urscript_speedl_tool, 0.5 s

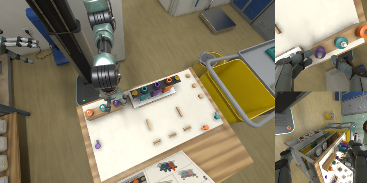R -477 496 392, 74 65 17, 64 -76 11, 126, tips 0 -75 146, 12 74 147, -12 74 147. L -81 566 184, 0 100 1, -99 0 14, 44, tips 0 32 145, 12 -28 146, -12 -29 146. Base. Camera 692, 5 92 38, 100 -5 0

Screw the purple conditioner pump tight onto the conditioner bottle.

speedl(in_tool([0.000, -0.001, -0.001, 0.00, 0.00, 0.00]), a=5) # right
rq_move(0) # right
set_thumb([0.000, 0.000, 0.000]) # right
set_index([0.000, 0.000, 0.000]) # right
set_middle([0.000, 0.000, 0.000]) # right
speedl(in_tool([0.000, -0.003, 0.063, 0.01, 0.01, 0.00]), a=5) # left
rq_move(166) # left
set_thumb([0.000, 0.000, 0.000]) # left
set_index([0.000, 0.000, 0.000]) # left
set_middle([0.000, 0.000, 0.000]) # left
set_base([0.000, 0.000, 0.000])
